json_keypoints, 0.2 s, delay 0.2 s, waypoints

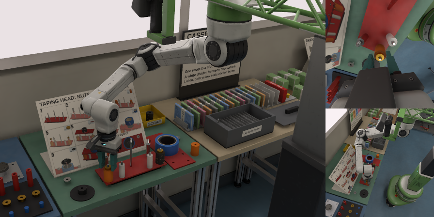R 517 346 83, 0 0 -100, -80 -61 0, 38. Base. Camera -572 830 931, 74 -49 -46, -54 -84 4
{"arm": {"points": [517.5, 345.9, 202.7, 540.2, 363.4, 82.6, 494.4, 328.6, 82.7]}, "base": [0.0, 0.0, 0.000]}

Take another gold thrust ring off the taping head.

{"arm": {"points": [516.3, 345.1, 217.3, 539.3, 362.7, 97.3, 493.8, 327.4, 97.3]}, "base": [0.3, -0.1, 0.000]}
